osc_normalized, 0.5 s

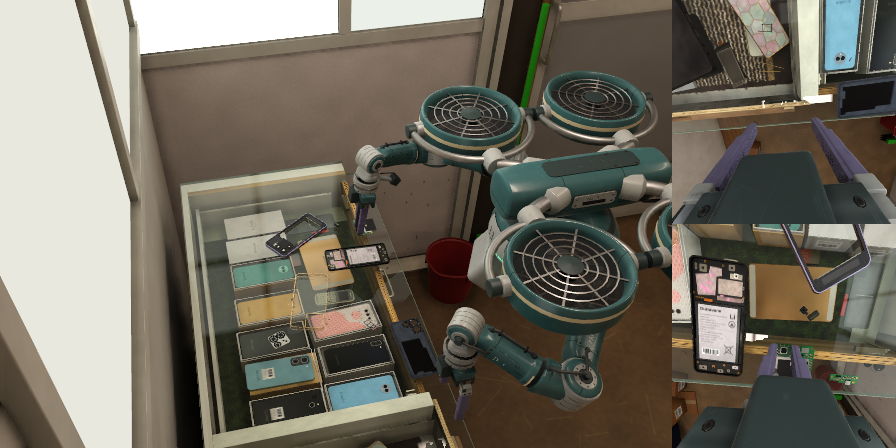R 375 -325 20, 10 0 -99, 0 -100 0, 19. L 330 278 77, 0 0 -100, 0 -100 0, 80. Camera 737 997 1305, -16 -71 -68, -98 22 0

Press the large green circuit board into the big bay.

[0.001, -0.003, -0.030, 0.000, 0.000, 0.000, 0.77, 0.000, 0.000, 0.000, 0.000, 0.000, 0.000, -1.00]
